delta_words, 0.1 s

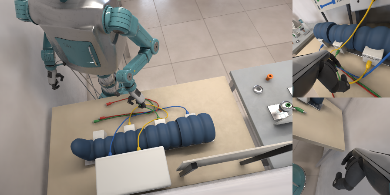R -652 1057 642, 7 99 16, -38 17 -91, 16, tips 17 25 106, 17 69 108, 7 44 74. L -134 1013 443, -30 95 -13, -91 -24 34, 16, tips 17 -25 106, 17 -69 107, 6 -44 74. Base. Camera 1928, -6 90 44, 100 7 0

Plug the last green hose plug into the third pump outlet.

R right 0 open 1t499500500i500500500m500500500 L left 32 near 3 tipnear 1 cw 8 tipright 1 close 1t500501500i500499500m500500500 B500500500
